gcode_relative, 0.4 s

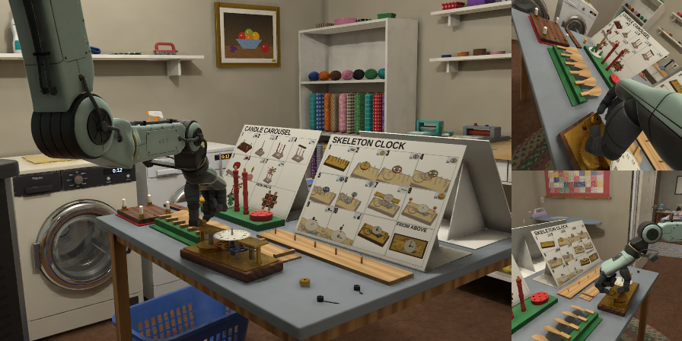R 571 93 76, -1 -1 -100, 99 17 -1, 16, tips 22 32 128, 23 81 130, 7 53 89, -13 49 79. Base. Camera -456 -642 415, 86 49 -16, 49 -87 -3

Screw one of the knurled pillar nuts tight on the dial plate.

G91 G1 X1.0 Y1.7 Z-0.5 A-0.1 B-0.3 C21.3 S15.4
